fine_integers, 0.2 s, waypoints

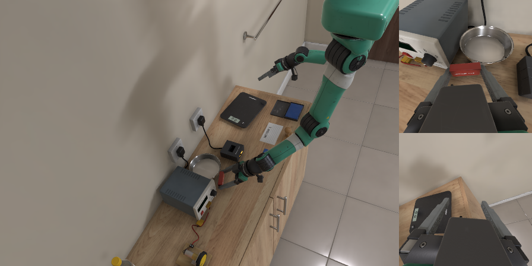R 444 -94 893, 71 17 -69, -19 -89 -42, 80. L 334 534 835, 71 35 -61, 44 -90 0, 69. Base. Camera -195 1094 2075, 47 -45 -76, -81 -56 -17
44396,-9413,89278,-25735,4902,-10319,8000,33370,53373,83503,-25876,-5991,-12661,6908,0,0,0

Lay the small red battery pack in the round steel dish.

44390,-9414,89214,-25810,4886,-10193,8000,33940,52552,87503,-25913,-5996,-12610,5951,15,10,-1
